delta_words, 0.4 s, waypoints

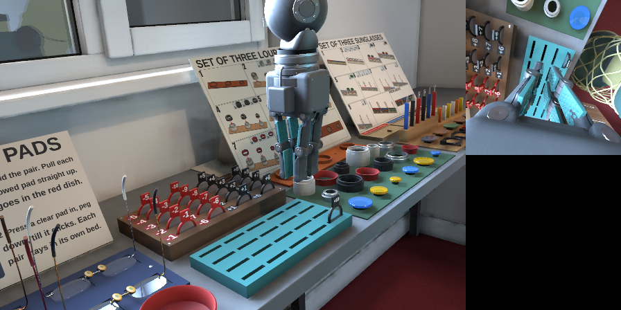R 88 212 606, -1 100 1, 70 1 -71, 13. Camera 294, -2 30 96, 100 8 0

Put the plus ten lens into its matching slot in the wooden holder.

R right 40 down 24 near 26 tipaway 0
